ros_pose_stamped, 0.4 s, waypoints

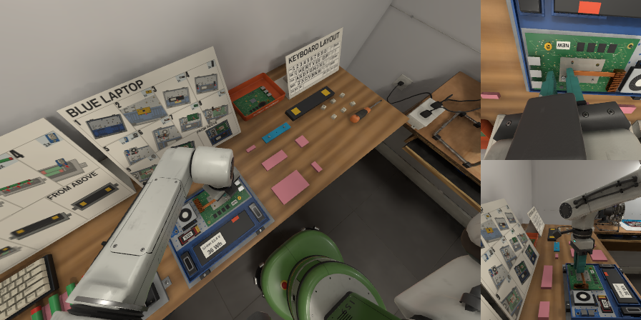R 609 139 41, 0 -1 -100, -24 97 -1, 21. Base. Head -35 68. Camera 489 162 569, 31 -22 -93, -57 -82 0
pose: {position: {x: 0.6087, y: 0.1390, z: 0.0406}, orientation: {x: -0.122, y: 0.992, z: -0.003, w: 0.000}}
gripper: {position: 0.0210}
base: {forward: 0.0000, left: 0.0000, turn_left: 0.000}
head: {pan: -0.610, tilt: 1.185}

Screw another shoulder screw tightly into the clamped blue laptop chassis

pose: {position: {x: 0.6091, y: 0.1375, z: 0.0646}, orientation: {x: -0.188, y: 0.982, z: -0.002, w: 0.000}}
gripper: {position: 0.0133}
base: {forward: -0.0001, left: 0.0000, turn_left: 0.001}
